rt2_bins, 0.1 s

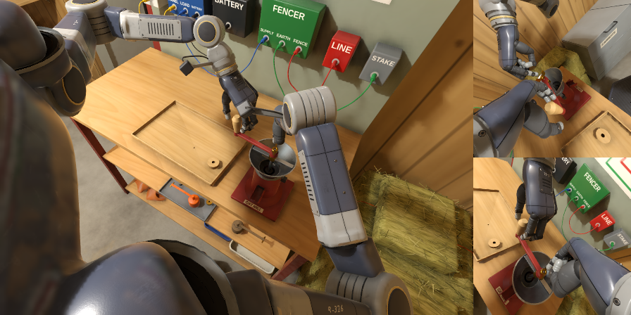R 469 -3 275, 0 0 -100, 71 70 0, 0, tips 21 44 80, 17 48 124, 6 44 75, -10 40 66, -22 39 60. L 439 126 253, 0 0 -100, -15 99 0, 50, tips 15 -14 124, 24 -79 125, 7 -80 125, -10 -40 66, -21 -39 60. Base. Camera 128 -234 732, 39 44 -81, 79 -62 5

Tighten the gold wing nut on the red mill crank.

0 128 128 128 128 128 128 255 128 128 128 128 128 128 128 128 128 128 128 128 128 128 128 128 128 128 128 128 128 122 128 128 128 128 128 128 128 128 128 128 128 128 128 128 128 128 128 128
